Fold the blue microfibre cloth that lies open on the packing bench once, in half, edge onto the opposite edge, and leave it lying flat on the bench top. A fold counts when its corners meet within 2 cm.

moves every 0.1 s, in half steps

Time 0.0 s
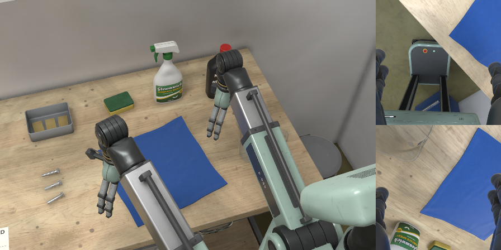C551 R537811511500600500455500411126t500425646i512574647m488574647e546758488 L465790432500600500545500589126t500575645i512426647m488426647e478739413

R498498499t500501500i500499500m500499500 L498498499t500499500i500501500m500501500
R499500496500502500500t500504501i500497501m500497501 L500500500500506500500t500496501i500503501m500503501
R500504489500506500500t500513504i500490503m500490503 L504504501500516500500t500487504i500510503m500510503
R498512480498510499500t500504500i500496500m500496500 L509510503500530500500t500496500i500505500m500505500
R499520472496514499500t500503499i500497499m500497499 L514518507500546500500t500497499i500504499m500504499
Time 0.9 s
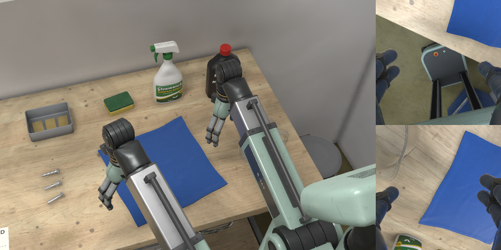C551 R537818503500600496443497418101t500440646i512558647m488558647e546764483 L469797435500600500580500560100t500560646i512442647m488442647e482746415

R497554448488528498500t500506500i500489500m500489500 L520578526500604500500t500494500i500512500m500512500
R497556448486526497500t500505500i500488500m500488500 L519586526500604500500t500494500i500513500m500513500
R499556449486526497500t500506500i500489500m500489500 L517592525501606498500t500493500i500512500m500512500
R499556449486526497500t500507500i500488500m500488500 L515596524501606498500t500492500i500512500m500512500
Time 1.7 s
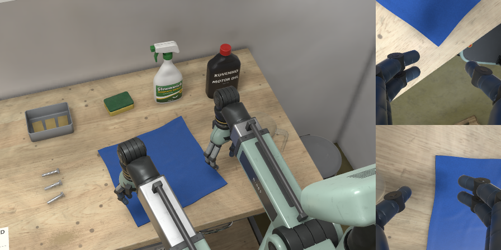C551 R537836487501598481422489439057t500457646i512531647m488531647e547779475 L474827443500600499588500452054t500542646i512470647m488470647e486770421

R501546460485522495500t500511500i500495500m500495500 L509594512502586501500t500488500i500505500m500505500
R501540466487518495500t500512500i500494500m500494500 L506582508500574500500t500488500i500505500m500505500
R499532472489514496500t500512500 L504566506500560500500t500488500
R498524480492512497500t500503499i500497499m500497499 L501550503500546500500t500496499i500505499m500505499
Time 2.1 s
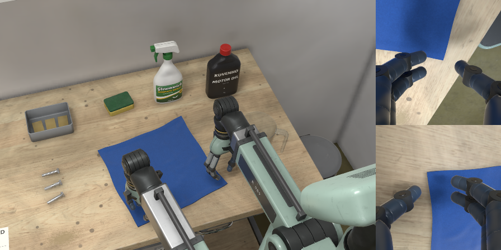C551 R538843481501597474415487449036t500471646i512523647m488523647e547786474 L475841444500600500559500419033t500528646i512478647m488478647e487782423

R498516487t500511497i500490497m500490497 L500532500500530500500t500486495i500512496m500512496
Rt500505500i500499500m500499500 Lt500495498i500503499m500503499
Rt500510498i500494499m500494499 Lt500487497i500507498m500507498
Rt500500501i500504501m500504501 Lt500503502i500493502m500493502
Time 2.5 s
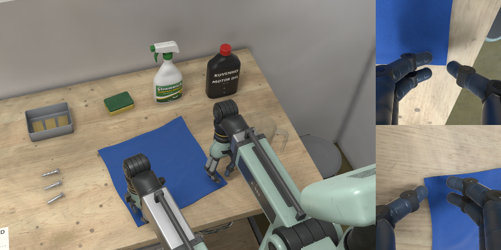C551 R537845480501596472413487452023t500479645i512518646m488518646e547788474 L476845445500600500548500412017t500518643i512485645m488485645e488785423

Lt500504503i500494502m500494502
Ri500504501m500504501
hold
Lt500501500
R501496498
hold
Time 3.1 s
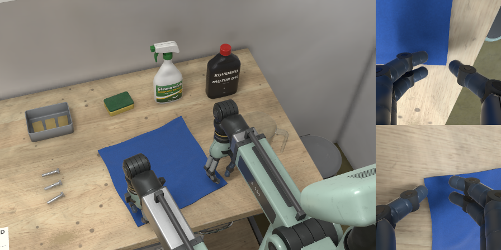C551 R537845480501596472413487452027t500478645i512521647m488521647e547788474 L475845445500600500548500412026t500522645i512479646m488479646e488785423

hold
hold
R499500497 L498500499
R497512497 L498512499
R498526495 L496526499
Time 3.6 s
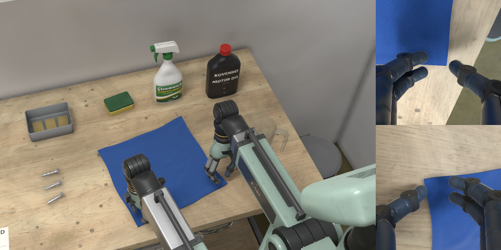C551 R537846479501596472413487452027t500478645i512521647m488521647e547788473 L475846445500600500548500412026t500522645i512479646m488479646e487785423

R496534492 L496536499
R499536491 L496538501
R499530491 L497532501
R498522493 L498524499
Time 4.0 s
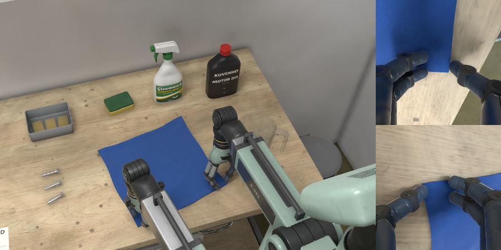C551 R537852478501596472413487452027t500478645i512521647m488521647e547792472 L475852445500600500548500412026t500522645i512479646m488479646e487790423

R498512495500496500500t500506499i500495499m500495499 L497514501t500494498i500504499m500504499
R495504496499492502500t500504500i500495500m500495500 L497506503t500496500i500504500m500504500
R493502495499488504500 L496502505t500496500i500505500m500504500
R491502497499486504500t500505499i500496499m500496499 L495502507t500496499i500504499m500504499
